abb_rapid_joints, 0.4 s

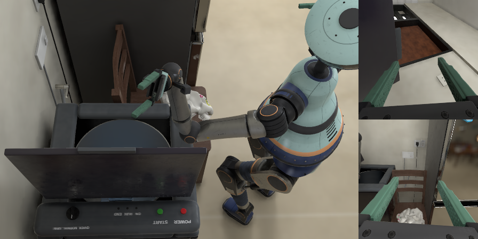R joints 40 55 45 143 -70 90 29, 281 -230 1262, 74 66 -14, 66 -75 -5, 80. L joints 57 37 9 101 -76 -69 -72, 307 618 1401, -24 85 46, 14 -44 89, 80. Torso joints 316. Camera -126 1014 2263, 31 -42 -85, -73 -68 7
T_ROB_R: MoveAbsJ [40.3,55.2,45.2,143.1,-69.9,90.1,28.9], vmax, fine, tool0;
T_ROB_R: g_MoveTo 80.0;
T_ROB_L: MoveAbsJ [57.0,36.8,8.8,101.5,-76.2,-68.9,-71.7], vmax, fine, tool0;
T_ROB_L: g_MoveTo 79.5;
Set_torso [315.6];

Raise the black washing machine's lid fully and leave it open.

Stop;
